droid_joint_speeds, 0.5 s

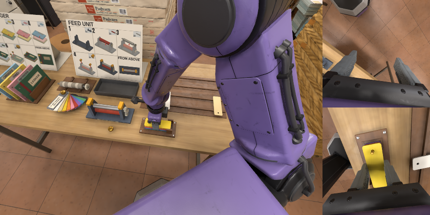R joints 150 -12 13 126 18 -26 139, 389 -150 50, 0 1 -100, 81 -58 -1, 39. L joints 170 -10 -36 119 36 -70 -24, 371 416 253, 0 0 -100, 0 100 0, 94. Torso joints 717. Base. Head -27 56. Camera 114 -32 617, 50 -25 -83, -45 -89 0

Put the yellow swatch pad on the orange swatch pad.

[-0.01, 0.00, 0.00, 0.00, 0.00, 0.01, 0.00, 0.44, 0.00, 0.00, 0.00, 0.00, 0.00, 0.00, 0.00, 0.00, 0.000, 0.000, 0.000, 0.000, 0.00, 0.00]
